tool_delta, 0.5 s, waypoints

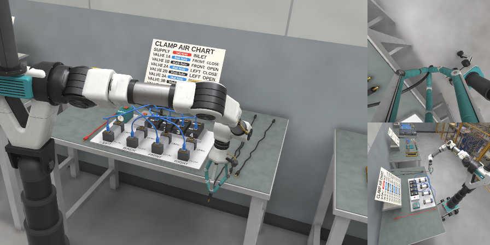R 165 960 1172, -9 99 -10, -98 -10 -17, 2, tips 0 -7 201, 5 2 199, -8 6 201. Base. Camera 1803, 2 48 87, 100 -5 0

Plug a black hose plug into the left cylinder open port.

R521528304514502466498t500512495i490495496m512491495 B500500500
